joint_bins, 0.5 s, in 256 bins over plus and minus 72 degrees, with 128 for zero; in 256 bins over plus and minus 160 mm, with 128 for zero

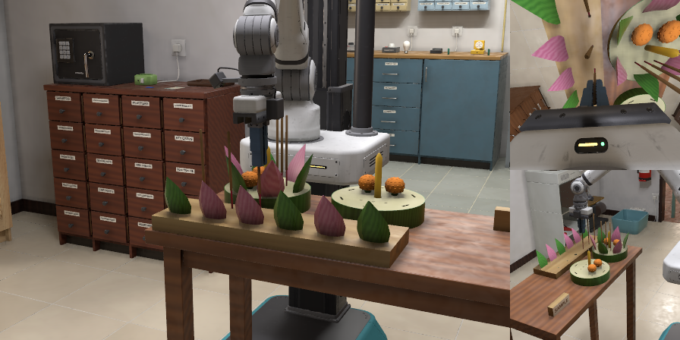R joints -16 32 95 1 53 105, 600 160 130, 0 2 -100, -100 0 0, 5. Torso joints 455. Base. Camera 1652 672 388, -87 -43 -23, -44 90 -1

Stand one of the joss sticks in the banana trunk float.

128 126 127 128 131 128 0 128 128 128 128
